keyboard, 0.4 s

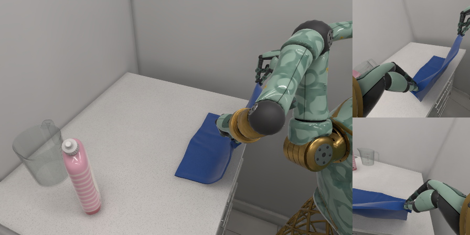R 256 434 703, -35 87 -35, -75 -4 66, 0, tips 13 34 105, 14 44 106, 6 38 53. L 134 432 442, 31 92 24, 72 -6 -70, 0, tips 13 -35 105, 13 -47 106, 6 -38 53. Camera 632, 0 64 77, 100 1 0

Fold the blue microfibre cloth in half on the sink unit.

R> d1 L> d3 r1 s1
